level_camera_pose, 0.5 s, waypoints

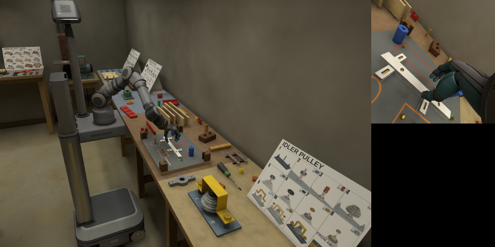R -67 689 1255, 3 100 1, 91 -3 42, 37, tips 13 14 105, 17 64 105, 3 64 106. Base. Camera 765, 1 42 91, 100 -2 0
R483672564503600501591497542037t500500500i500500500m500500500 B500500500

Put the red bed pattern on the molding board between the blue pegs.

R481660573503600501590497543040t500498500i500503500m500503500
